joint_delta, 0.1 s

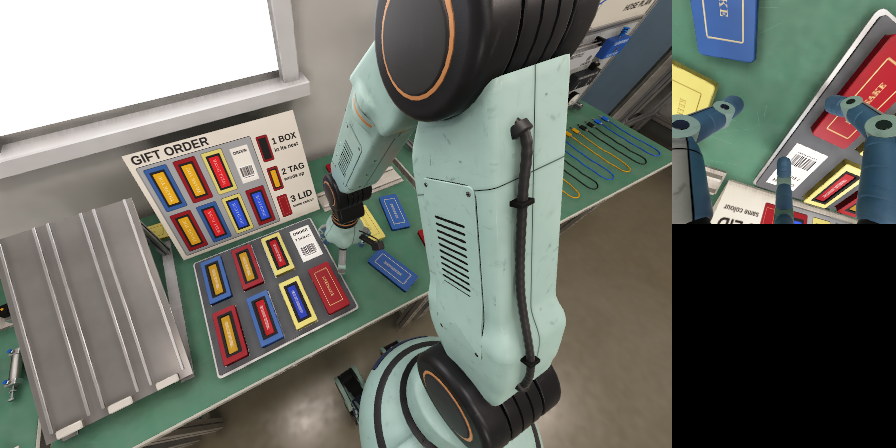R joints 1 19 133 2 20 -90, 331 -3 876, 0 1 -100, 4 100 1, 92, tips 0 -54 147, 47 27 147, -47 27 147. Torso joints 278. Base. Head -28 56. Camera 35 176 1516, 49 -26 -83, -47 -88 0

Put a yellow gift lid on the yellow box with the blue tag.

R559523448503526443499t500500500i501501500m500500500 B500500500
